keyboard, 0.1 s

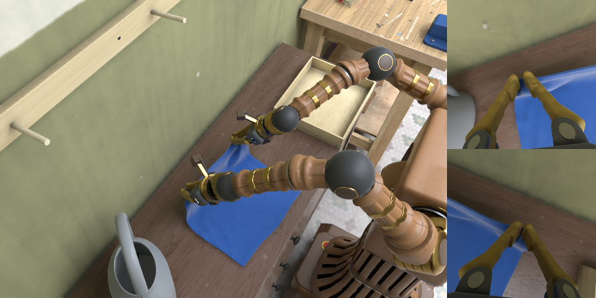R 62 999 784, -60 76 27, 41 1 91, 2. L -77 998 594, -53 75 39, 60 1 80, 8. Camera 1106, 2 80 60, 100 -2 0

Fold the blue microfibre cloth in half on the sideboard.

R> d15 f1 s11 j1 x1 L> d15 f2 s14 i1 j1 x1
